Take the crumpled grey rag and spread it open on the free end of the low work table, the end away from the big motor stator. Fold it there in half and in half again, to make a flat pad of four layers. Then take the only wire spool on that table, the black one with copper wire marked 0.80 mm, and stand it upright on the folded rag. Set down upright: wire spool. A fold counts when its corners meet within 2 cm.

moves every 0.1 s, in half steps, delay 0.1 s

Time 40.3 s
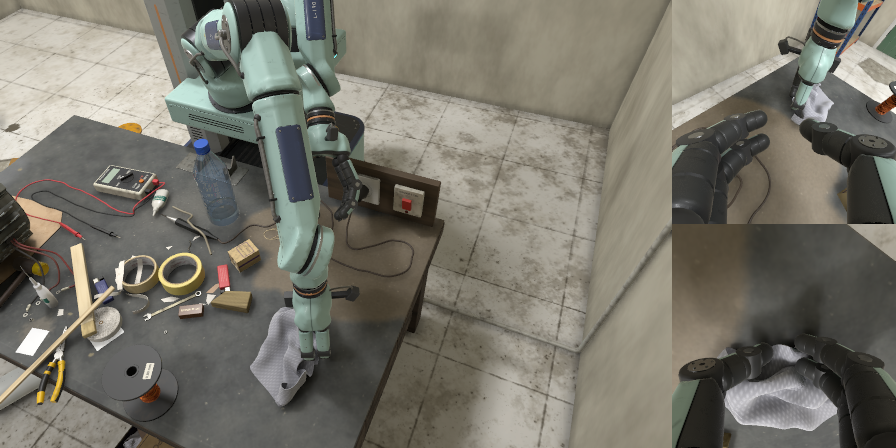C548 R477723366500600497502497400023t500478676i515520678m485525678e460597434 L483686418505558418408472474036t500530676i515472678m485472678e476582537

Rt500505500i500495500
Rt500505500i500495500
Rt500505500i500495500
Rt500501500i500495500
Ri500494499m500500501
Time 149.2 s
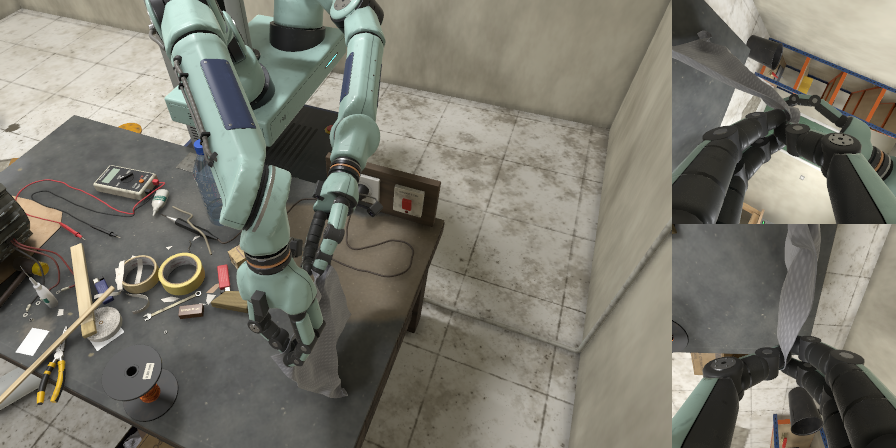C548 R471672335502597475594490468000t500497675i515505678m485504678e436586433 L482668371476521405540413471000t500500674i515493679m485492680e502635523

R526464492481486515500 L511490492496498510500
R521474495484488512500 L511490494497496508500
R511484496491494509500 L505494495
R510488500495496505500 L504496499498498502500
R504500501
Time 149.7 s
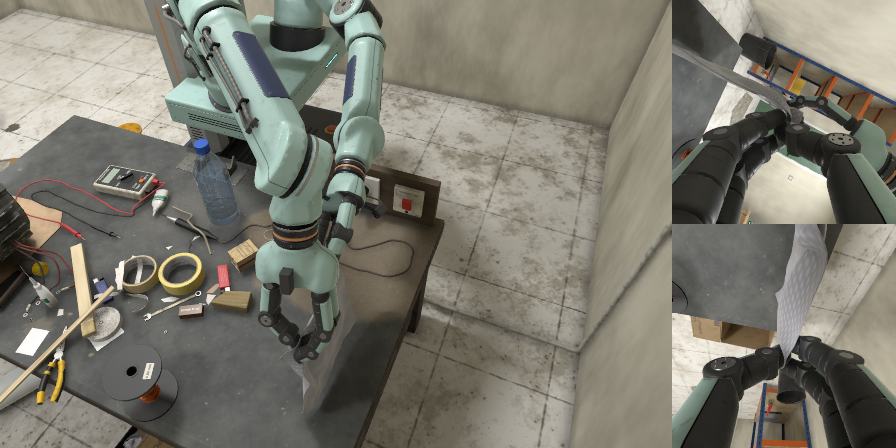C548 R476665333495593463597496477000t500497675i515505678m485505678e441582437 L484666369477517404544414474000t500500674i515493679m485492680e502637523

L500502500500500502500
hold
R500504502500502500500
L500498500
hold
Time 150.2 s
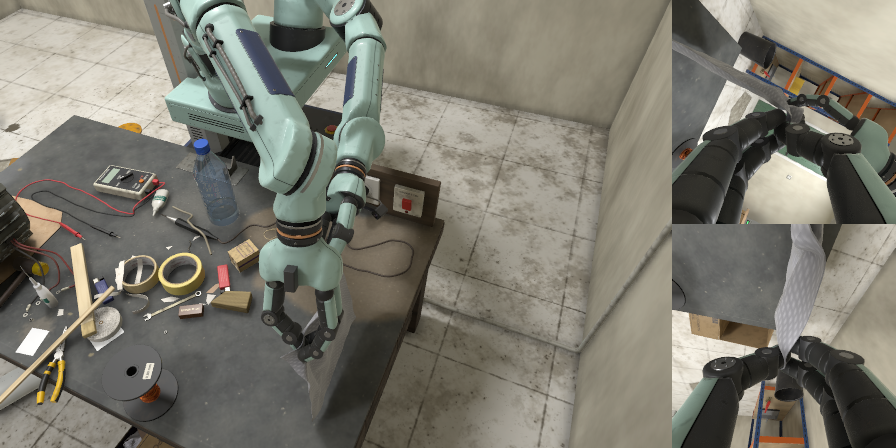C548 R476665333495593463597497478000t500496675i515505678m485504678e441582437 L485666369477517404545415474000t500500674i515493679m485492680e502637523

hold
hold
R494502501
hold
L502498500
